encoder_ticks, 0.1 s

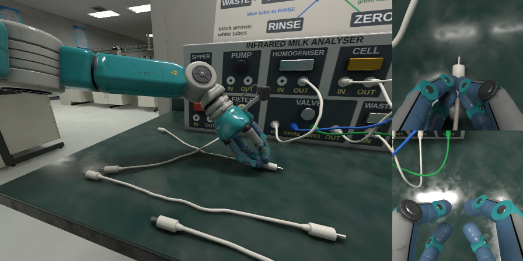R joints 80 102 -58 130 -95 70 9, 449 -368 230, 57 0 -82, -57 -71 -40, 22, tips 0 -18 123, 18 0 123, 0 18 123, -18 0 123. L joints 72 36 -70 81 -70 51 -96, 503 -2 22, -7 -70 -71, -75 -43 50, 2, tips 0 5 124, 7 0 125, 0 -10 123, -11 0 123. Torso joints 339. Base. Head 19 19. Camera 166 30 192, 89 31 -33, 32 -95 0
2960,3206,1394,3529,968,2844,2147,22,0,-18,123,18,0,123,0,18,123,-18,0,123,2870,2461,1254,2974,1251,2628,957,2,0,5,124,7,0,125,0,-10,123,-11,0,123,339,0,0,2048,2264,2263

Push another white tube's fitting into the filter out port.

2960,3206,1394,3529,968,2844,2147,23,0,-18,123,18,0,123,0,18,123,-18,0,123,2888,2478,1255,3001,1246,2622,1002,0,0,-3,119,-6,0,117,0,-1,118,-2,0,118,340,0,0,2048,2264,2264
